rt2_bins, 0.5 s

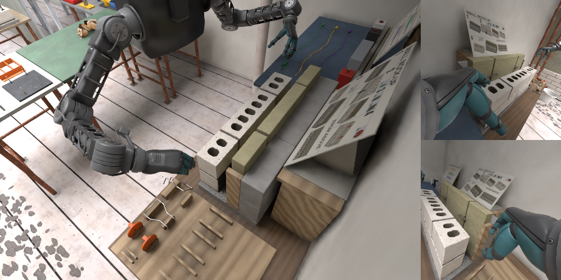R 536 -361 1065, 4 42 -91, 72 62 32, 24, tips 15 19 124, 15 73 125, 6 44 74, -10 41 66. L 323 370 1040, -13 -70 -70, -96 27 -9, 96, tips 15 12 123, 21 -106 124, 4 -106 125, -13 -107 122. Base. Camera 905 -542 1672, -50 39 -78, 67 74 -6

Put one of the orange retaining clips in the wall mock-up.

0 86 66 86 80 76 184 201 128 127 129 128 131 129 128 128 129 128 128 128 128 128 128 128 128 128 0 128 128 128 128 128 128 128 128 128 128 128 128 128 128 128
